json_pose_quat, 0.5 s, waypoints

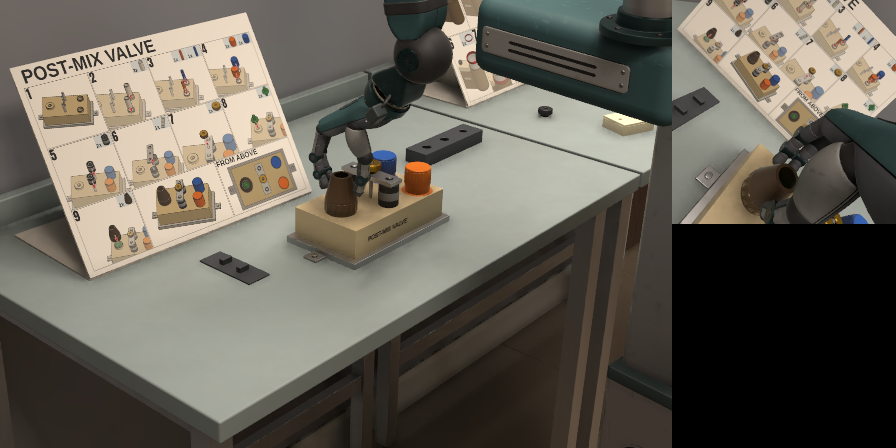R 446 94 100, 0 3 -100, 99 16 0, 36, tips 10 21 124, 22 71 125, 4 72 125. Base. Camera -623 1070 731, 67 -60 -43, -67 -75 1
{"arm": {"position": [0.446, 0.094, 0.100], "rotation": [0.010, -0.648, -0.761, -0.011], "gripper": 0.036, "thumb": [0.010, 0.021, 0.124], "index": [0.022, 0.071, 0.125], "middle": [0.004, 0.072, 0.125]}, "base": [0.000, 0.000, 0.000]}

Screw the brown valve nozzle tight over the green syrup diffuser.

{"arm": {"position": [0.444, 0.096, 0.098], "rotation": [-0.190, -0.385, -0.899, 0.081], "gripper": 0.017, "thumb": [0.016, 0.037, 0.121], "index": [0.021, 0.062, 0.123], "middle": [0.004, 0.068, 0.124]}}
